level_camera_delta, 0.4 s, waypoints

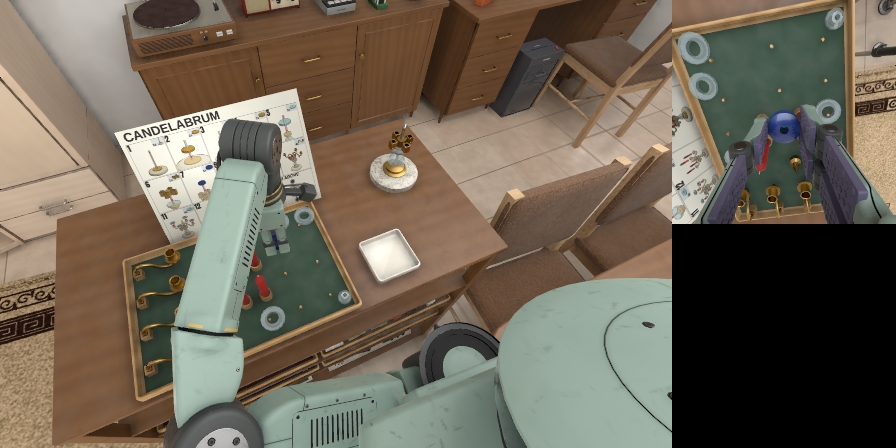R -110 568 339, 0 100 0, 24 0 -97, 30. Base. Camera 763, 1 83 55, 100 -2 0

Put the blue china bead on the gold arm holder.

R598479613500470500495
